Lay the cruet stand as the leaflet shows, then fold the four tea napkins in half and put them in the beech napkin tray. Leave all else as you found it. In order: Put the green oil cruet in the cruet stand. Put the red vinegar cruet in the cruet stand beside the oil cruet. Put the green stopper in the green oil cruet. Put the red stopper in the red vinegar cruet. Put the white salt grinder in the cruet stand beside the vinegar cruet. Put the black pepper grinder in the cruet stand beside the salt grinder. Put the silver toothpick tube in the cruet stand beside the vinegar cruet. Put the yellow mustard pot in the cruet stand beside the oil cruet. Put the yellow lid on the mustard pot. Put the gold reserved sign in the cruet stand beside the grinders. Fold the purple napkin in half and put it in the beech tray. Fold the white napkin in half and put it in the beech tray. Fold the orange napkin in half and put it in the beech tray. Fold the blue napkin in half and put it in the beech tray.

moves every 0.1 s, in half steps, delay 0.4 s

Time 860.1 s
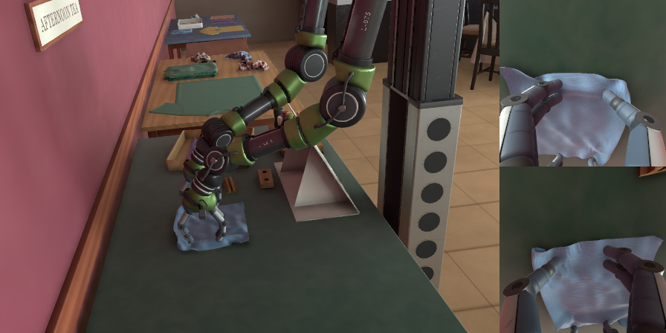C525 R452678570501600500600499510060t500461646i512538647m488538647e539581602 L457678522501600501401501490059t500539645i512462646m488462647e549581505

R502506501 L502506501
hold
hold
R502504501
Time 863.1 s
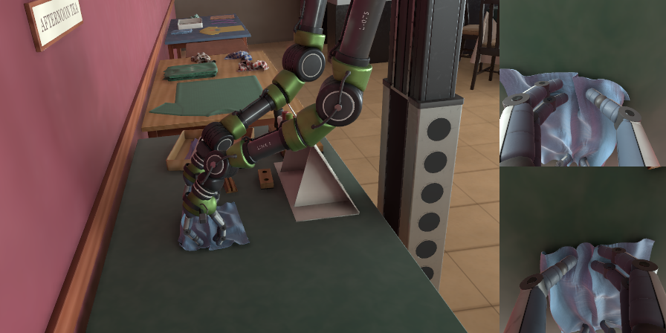C525 R452680569500600500600500510025t500482646i512530646m488518646e537580601 L457680522501600501401501490028t500512646i512463647m488471647e546580505

Rt500504500m500495500 Lt500495500
Rt500504500m500499500 Lt500499500i500502500m500502500
Rt500505500 Lt500496498i500505500m500506499
Rt500505500 Lt500493496i500508499m500509498
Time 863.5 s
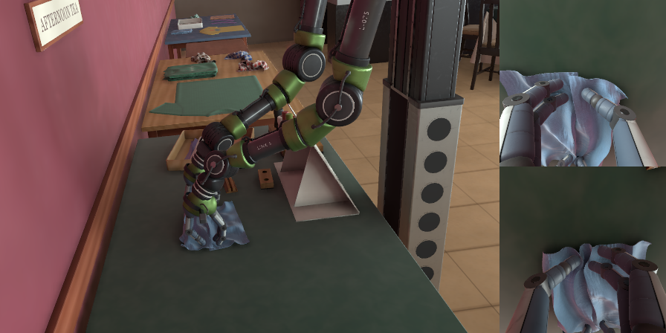C525 R452680569501600500600499510016t500489645i512530646m488514647e537580601 L457680522501600501401501490021t500506646i512464647m488472647e546580505

Rt500505500 Lt500493496i500508499
Rt500505500 Li500508499
Rt500503499i500497500m500497499 Lm500504499
Rt500505497i500494499m500493498 Lt500499500
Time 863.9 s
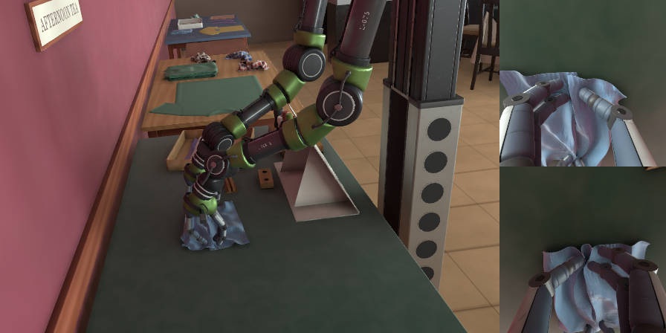C525 R452680569501600500600499510012t500494646i512530646m488514647e537580601 L457680522501600501401501490014t500501644i512465647m488474646e546580506

Rt500508495i500492498m500491497
Rt500507496i500494499
Lt500499500
Lm500503500
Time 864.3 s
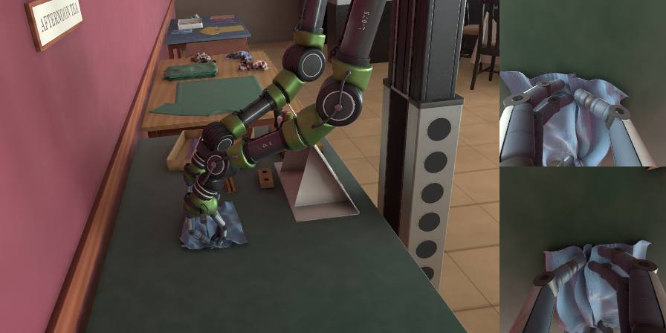C525 R452680569501600500600499510007t500497645i512528646m488514647e537580601 L457680522501600500401501490007t500497642i512466646m488479645e546580506

Li500508500
hold
Lt500499499
Li500508499
Lm500503499
Lt500499500
Rt500498500i500503501m500498500 Lt500506503i500504500m500499500
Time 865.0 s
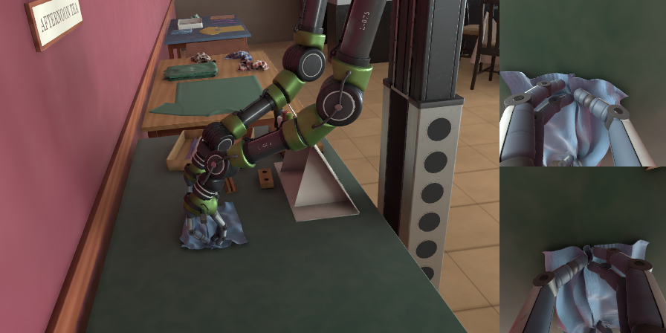C525 R452680569501600500600499510002t500499644i512522645m488513646e537580601 L458680522501600500401501490005t500496641i512466646m488480646e546580506

Rt500478503i500512501m500514501 Lt500527506i500495501m500488501
Rt500464503i500520501m500527501 Lt500543505i500487501m500478501
Rt500460501i500521501m500528501 Lt500542502i500486501m500477501
Rt500460499i500517500m500530499 L502502499t500538499i500486500m500483500
Rt500466497i500507500m500523498 Lt500532497i500490500m500492500
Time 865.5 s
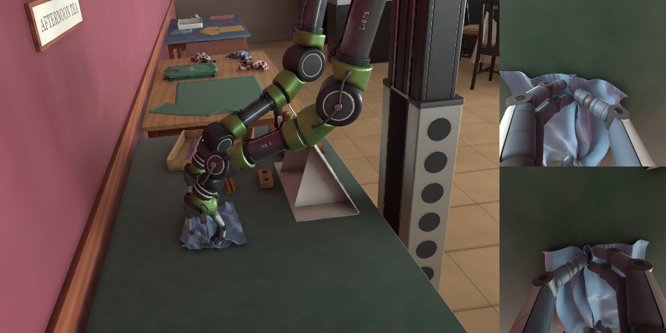C525 R452680569501600500600499510008t500494644i512525646m488514646e537580601 L457680522501600501401501490013t500503644i512468646m488477646e546580506

Rt500475497m500518498 Lt500524496
Rt500498500 Lt500507499i500494500
Rt500509502i500497501m500497501 Lt500494502i500499500m500502500
R506500502t500519502i500490500m500485501 Lt500483502i500507500m500508500
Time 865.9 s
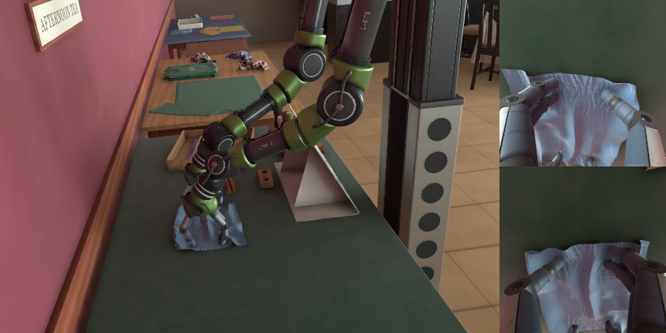C525 R452680569501600500600499510070t500456645i512545647m488542647e537580601 L457680522500600501401500490068t500541646i512456647m488456647e547580505

Rt500523499i500485499m500479500 L507502498t500478500i500514499m500514499
R503502503t500522498i500483498m500481499 Lt500478498i500516499m500516499
R503502503t500517498i500486499m500486499 L501502496t500505500i500497500m500496500
Ri500489499m500490499 Li500491500m500489500
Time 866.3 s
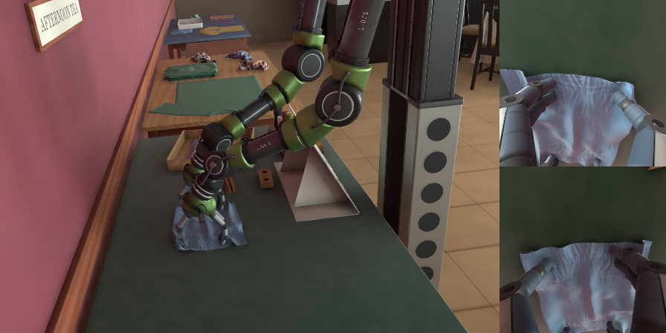C525 R452680569501600500600499510080t500450645i512545647m488550646e537580601 L457680522501600501401501490077t500549645i512455647m488455647e546580505

Rt500504500i500493500m500493500 Li500488500m500486500
Rt500500501 Lt500506500i500490500m500489500
R501500502i500497501m500498501 L505502497t500504500i500492500
Lt500504501
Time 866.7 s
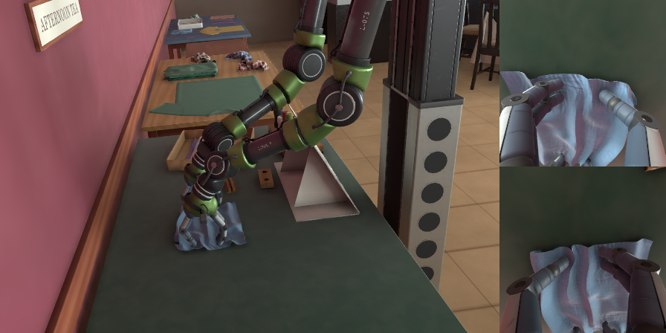C525 R452680570501600500600499510039t500473643i512528645m488531645e537580602 L457680522501600501401501490064t500541645i512460646m488460647e546580505

Rt500499501i500499501 Lm500498500
Rt500499501 L505502497t500500501i500498501m500499500
Lt500499500
R501502504 L503502497i500501501m500501500
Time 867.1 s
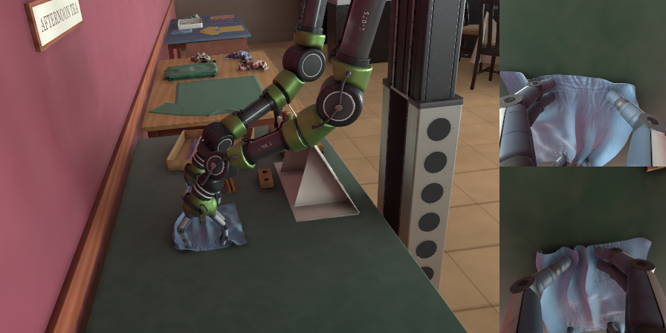C525 R452680570501600500600499510037t500473644i512526646m488528646e537581602 L457680522500600501401500490078t500547645i512452646m488451647e547580505

Lt500499499m500503500
Lt500499499i500502500m500504500
Rt500499500 Li500503500
Li500504500
Li500504500
Li500505500
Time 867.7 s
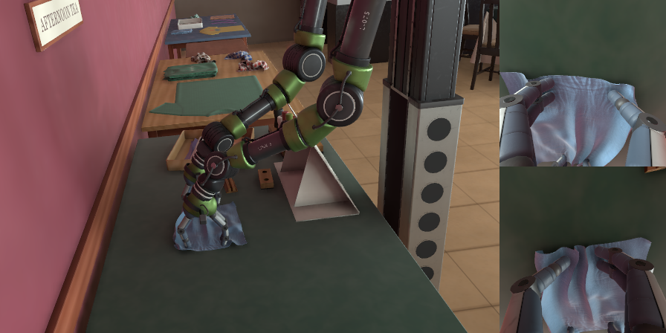C525 R452680570501600500600499510037t500472645i512526646m488527646e537581602 L457680521501600501401501490079t500547646i512450647m488451647e547580505

Lm500501500
Li500505500
Li500506500m500502500
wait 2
Rt500498501i500500501m500501501 Li500506501
Rt500492501i500507501m500507501 Lt500500501
Rt500483501i500518501m500517501
R504502501t500479500i500523500m500521500
Rt500482499i500523499m500520499 Lm500499500
Rt500490499i500520499m500516499 Lt500501500i500506500m500499500
Rt500497500i500515499m500512499 Li500507500
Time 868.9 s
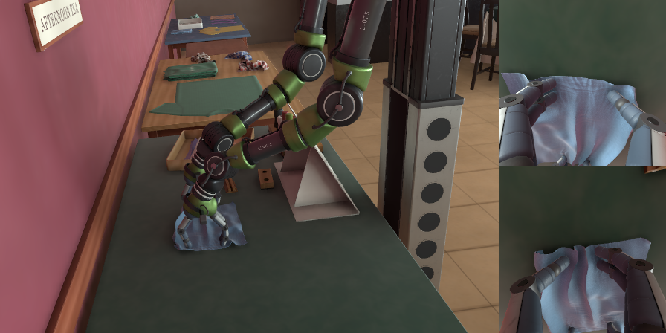C525 R452680570501600500600499510040t500470645i512526647m488528647e537580602 L457680521501600501401501490075t500546645i512454647m488455646e547580505

Ri500511499
Rm500499500
Rt500503500i500498500
Rt500511500i500489501m500490501 Li500507500
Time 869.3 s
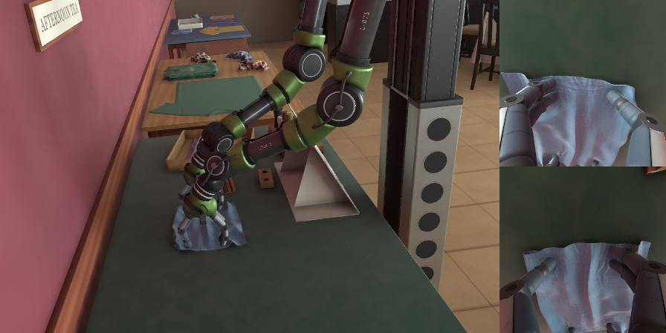C525 R452680570501600500600499510084t500449645i512550646m488551646e537581602 L457680521501600500401501490075t500546646i512453647m488455646e547581505

Rt500518499i500482501m500486501 Lt500501499
Rt500520498i500482500m500484500
Rt500513499
Ri500491500m500487500
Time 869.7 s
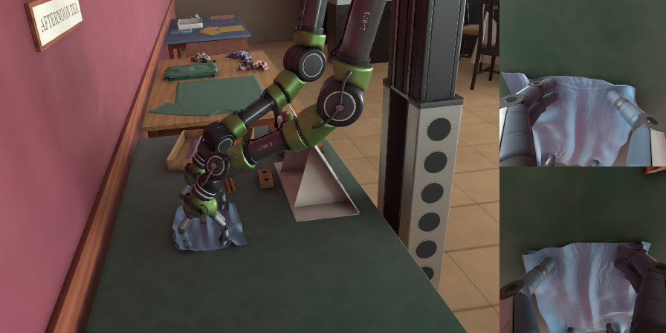C525 R452680570501600500600499510088t500449645i512556646m488553646e538581602 L457680521501600500401501490075t500547646i512454647m488455646e547581505

Ri500493500m500490500 Lt500499500
Ri500495500 Lt500499501
Rt500499501i500497500m500493500
hold
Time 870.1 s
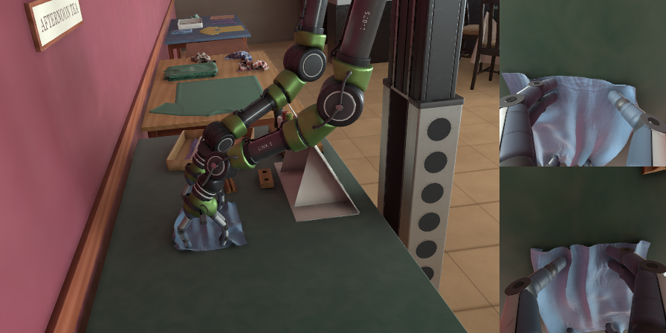C525 R453680570501600500600498510055t500469644i512539646m488543646e538581602 L457680521501600500401501490075t500547645i512455647m488455646e547580505

hold
Li500505500
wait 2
Rt500498500
hold
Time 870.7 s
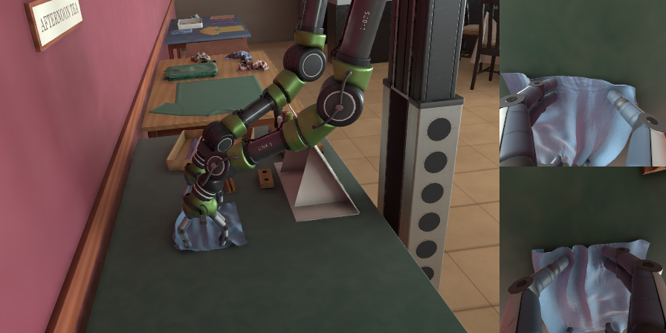C525 R453680570501600500600499510050t500470645i512535646m488539647e538581602 L457680521501600500401501490074t500546646i512455647m488455646e547580505

Li500504500
hold
Rm500496500
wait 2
Rt500498501i500500501 Lt500501499
Rt500491502i500506501m500503501 Li500504500
Rt500480501i500515500m500512500
Rt500476500i500520500m500517500
Rt500477499i500518499m500516499 Lt500500501i500503500
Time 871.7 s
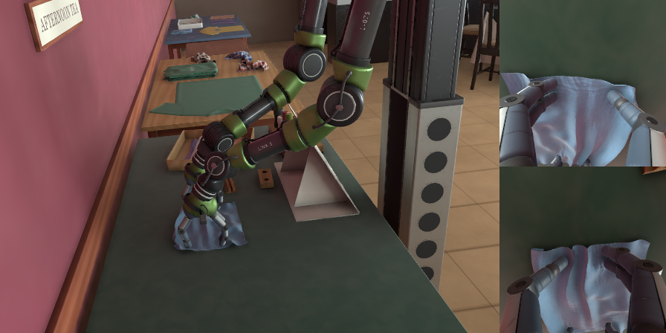C525 R453680570502600500600498510052t500469645i512535646m488539647e538581602 L457680521501600500401501490074t500546646i512455646m488455646e547580505

Rt500483498i500514499m500513499 Li500503501
Rt500489499i500511499m500510499
R502500501t500493499i500508499m500503500
hold
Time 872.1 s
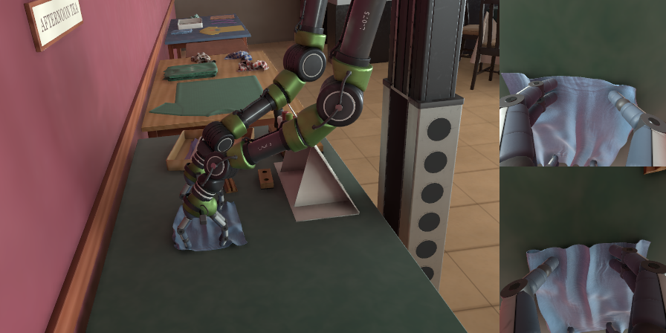C525 R452680570501600500600499510087t500447646i512551647m488552647e537581602 L457680521501600501401501490075t500547645i512455646m488454646e546580505

Rt500510501i500493501m500493501
R500498500t500523502i500482502m500485502
Rt500533500i500474501m500476501 Lt500499500
Rt500527498i500478500m500478500 Li500503500
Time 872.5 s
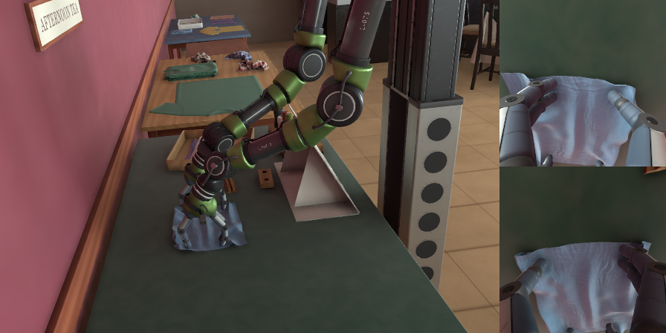C525 R453680570501600500600499510106t500438645i512561646m488560646e538581602 L457680521501600500401501490075t500547646i512455647m488454646e547581505

Ri500485498m500484498
Rt500510498i500487498m500484498
Ri500490498m500487498 Lt500500499
Rt500502500i500493500 Li500503500
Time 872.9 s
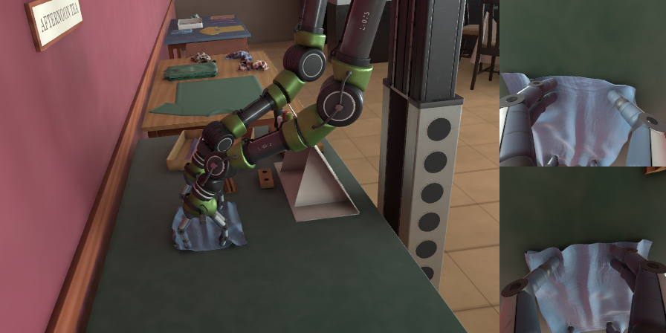C525 R453680570501600500600499510060t500465646i512540647m488544648e538581602 L457680521501600500401501490075t500547646i512455647m488454646e547580505

Rm500495500
Rt500499501
hold
Rt500499501 Lt500500501
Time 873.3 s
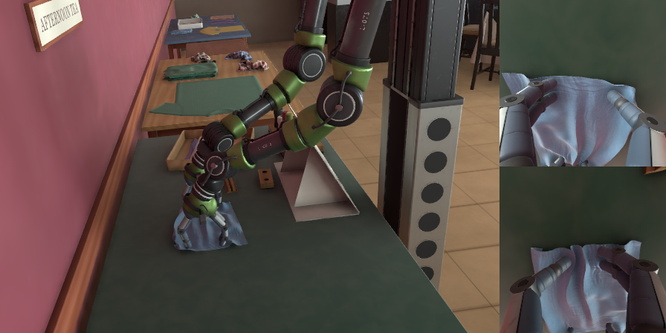C525 R452680570501600500600499510038t500474644i512528645m488530646e537581602 L457680521501600500401501490075t500546645i512454647m488454646e547581505

hold
hold
hold
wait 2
R500496500t500499500i500501500
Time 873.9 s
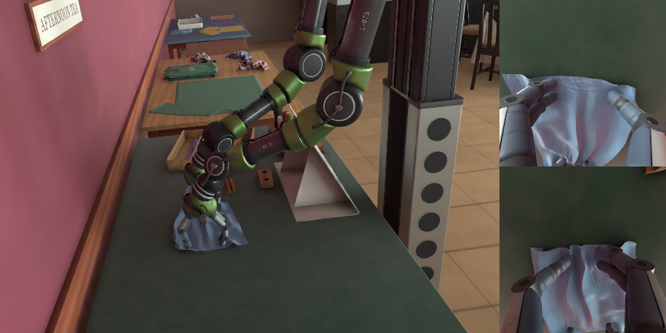C525 R452680570501600500600499510036t500473645i512526646m488528646e538581602 L457680521501600500401501490075t500546646i512455646m488454646e547580505

R500494500t500497501i500502501m500501501
R500490500t500495501i500505501m500503501
R500488500t500494500i500505500m500504500
R501488498t500496500i500504500
R499492498m500502500
Lt500501499
hold
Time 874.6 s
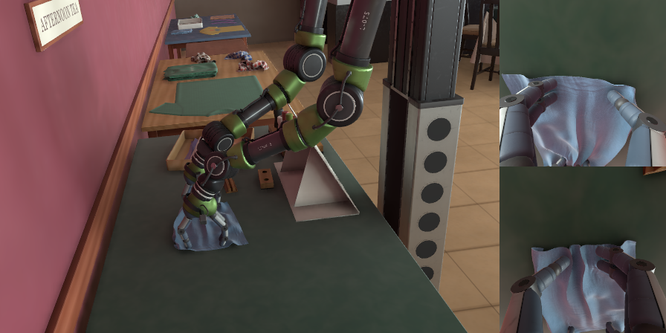C525 R452680570501600500600499510040t500471646i512528647m488529647e538581602 L457680521501600500401501490075t500546646i512455647m488454646e547581505

hold
R502500501
hold
Lt500499500
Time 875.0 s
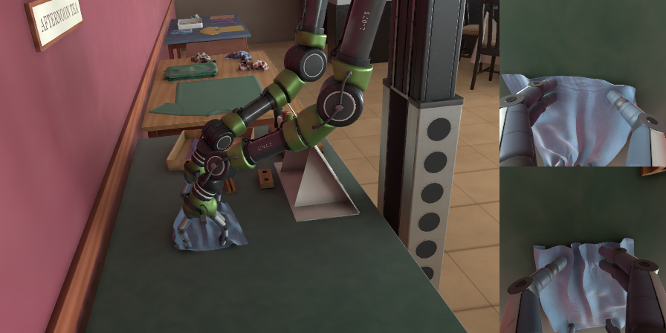C525 R452678570501600500600499510047t500467646i512531647m488532647e538581602 L457680521501600500401501490075t500546646i512455646m488454646e547581505

hold
Lt500499501
Lt500500501
hold
Rt500497500i500503500m500503500
R510498501499500496500t500489500i500512500m500511500
R520494502500500492500i500511500
R522494502502500486500
R516494501503500484500
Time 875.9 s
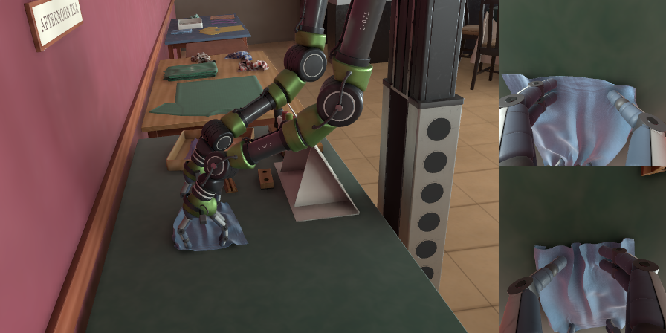C525 R452678570501600500600499510048t500467646i512532647m488532647e538581602 L457680521501600500401501490075t500546646i512455647m488454646e547581505

R510496501502500486500
R506498500501500488500
R504502499
R504506499
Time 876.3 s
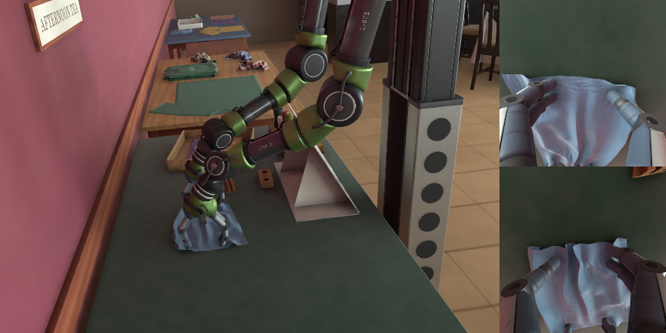C525 R455678570507600501599493510068t500457646i512542647m488542647e539581602 L457680521501600500401501490075t500547646i512455646m488454646e547581505

R504508499
R502506501
R502504501 Lt500501499
R500502500
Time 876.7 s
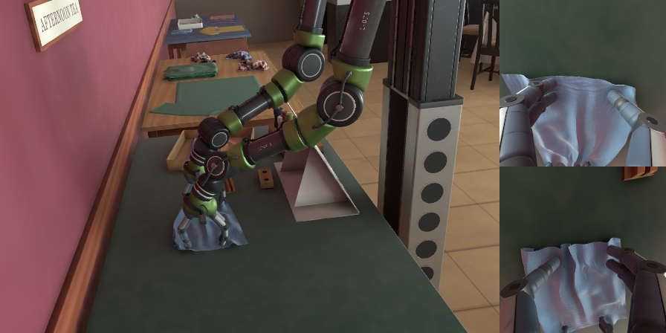C525 R456678570512599502599488510069t500456646i512543647m488542647e537580602 L457680521501600500401501490075t500546646i512455646m488454646e547581505

R498502499
R496502499t500499500 Li500502501
R492502500 Lt500499501
R488500499
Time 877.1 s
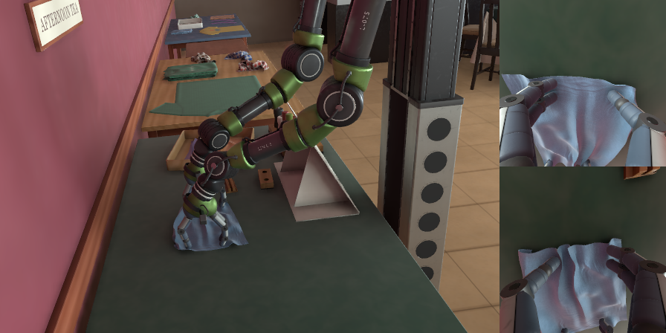C525 R456679570512599502599488510069t500456646i512543647m488542647e536580601 L457680521501600500401501490075t500547645i512455646m488454646e547581505

R484500499t500497500
R482500499t500496500
R482500499t500496500
R482500499t500495500
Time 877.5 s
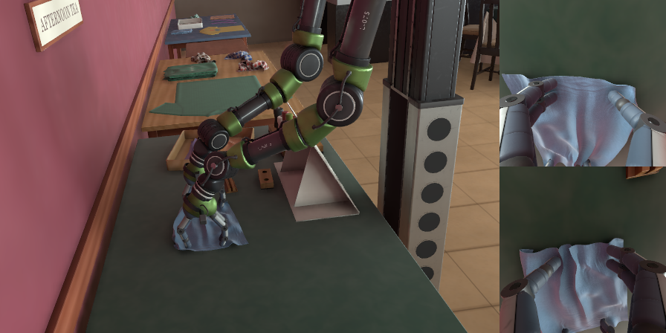C525 R455679570512599502599488510067t500459645i512543647m488542647e536580601 L457680521501600500401501490075t500547645i512455647m488454646e546580505

R482500499 Li500503500
R484500499t500496500
R482500499
R482500499 Lt500500499
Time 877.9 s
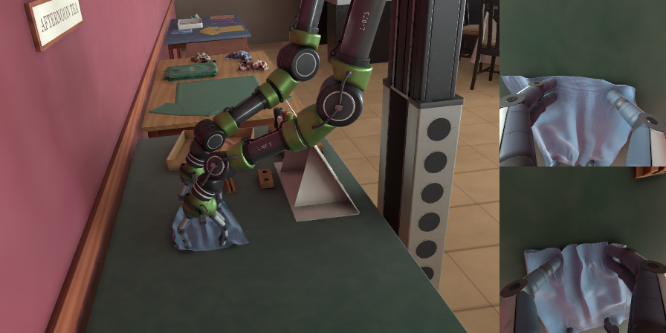C525 R452679570512599502599488510069t500457645i512543647m488542647e533579600 L457680521501600500401501490075t500546646i512454647m488454646e546580505

R482500499
R485500500
R485500500
R487500500t500497501 Lt500500501
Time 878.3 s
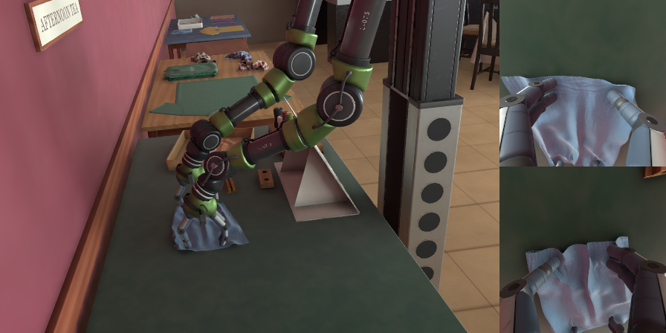C525 R449679570512599502599488510070t500456645i512543647m488542647e530578599 L457680521501600500401501490075t500546646i512455647m488454646e547580505

Li500502500
hold
R500502500
Rt500496500
